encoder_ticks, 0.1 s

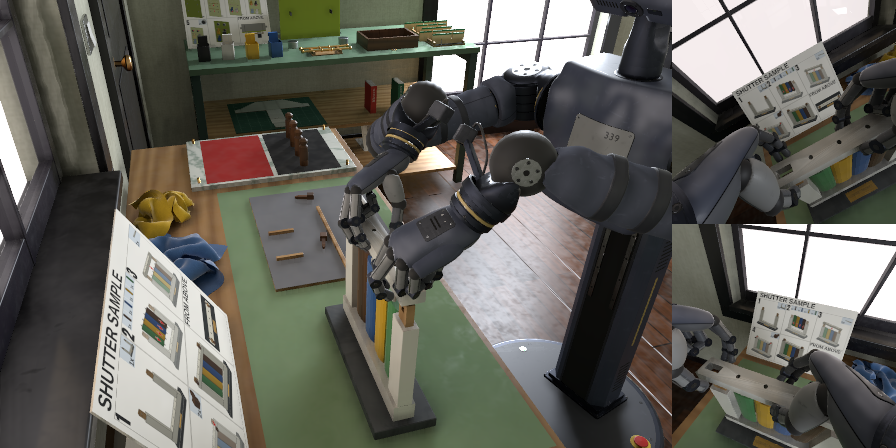R joints 75 16 -52 95 41 -92 84, 625 10 255, 14 47 -87, 96 -28 0, 28, tips 15 27 124, 24 70 125, 7 70 125, -10 43 56, -22 42 51. L joints 102 36 -86 79 88 -65 33, 659 124 259, -6 -20 -98, -96 27 0, 42, tips 15 -18 124, 24 -75 125, 6 -75 125, -10 -40 66, -21 -39 59. Torso joints 580. Base. Camera 1043 583 718, -44 -73 -52, -86 52 0
2902,2231,1457,3126,2515,1007,3007,28,15,27,124,24,70,125,7,70,125,-10,43,56,-22,42,51,3203,2456,1072,2946,3053,1307,2427,42,15,-18,124,24,-75,125,6,-75,125,-10,-40,66,-21,-39,59,580,0,0,2048

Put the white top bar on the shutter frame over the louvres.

2902,2232,1458,3127,2515,1007,3007,14,18,54,115,22,56,122,6,56,120,-10,44,56,-21,42,52,3198,2457,1072,2949,3049,1312,2430,34,15,-21,124,24,-70,125,6,-70,125,-10,-40,66,-22,-39,59,580,0,0,2048
